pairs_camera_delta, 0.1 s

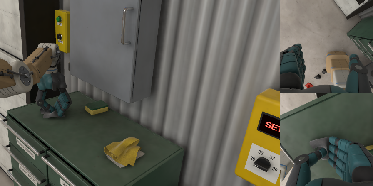R -389 70 1258, -5 91 42, 90 -14 41, 6, tips 0 -12 174, 43 20 182, 14 20 182, -14 20 182, -43 20 182. L -1014 68 1220, -10 91 40, 99 7 8, 156, tips 0 97 180, 43 -93 183, 14 -93 183, -14 -93 183, -43 -93 183. Camera 634, 9 -91 -40

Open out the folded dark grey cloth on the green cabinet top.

R: position x=-1 y=+4 z=+0 rotation rx=-0.3 ry=-0.1 rz=+0.1 grip=-6 thumb thumb_x=+0 thumb_y=+6 thumb_z=-2 index index_x=+0 index_y=-6 index_z=-1 middle middle_x=+0 middle_y=-6 middle_z=-1 ring ring_x=+0 ring_y=-6 ring_z=-1 little little_x=+0 little_y=-6 little_z=-1 | L: position x=+0 y=+0 z=+0 rotation rx=-0.1 ry=+0.0 rz=+0.1
